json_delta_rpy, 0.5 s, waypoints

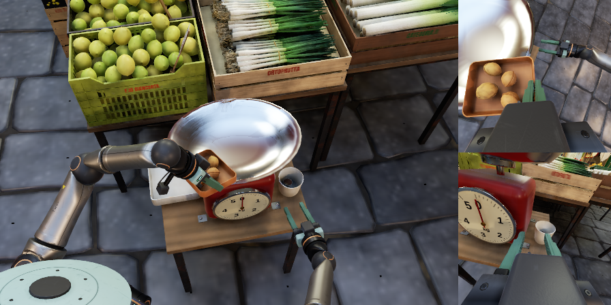R 662 -206 724, 61 71 -34, 77 -63 8, 41. L 490 -33 956, 36 -35 -87, -33 -92 23, 2. Camera 42 -389 1983, 45 32 -83, 56 -83 -1

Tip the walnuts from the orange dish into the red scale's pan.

{"right": {"position": {"x": -0.1, "y": 0.2, "z": 0.3}, "rotation": {"roll": -0.1, "pitch": 0.0, "yaw": 0.0}}, "left": {"position": {"x": 72.6, "y": -46.4, "z": 25.1}, "rotation": {"roll": -15.7, "pitch": 6.4, "yaw": -0.6}, "grip": 0.00}}
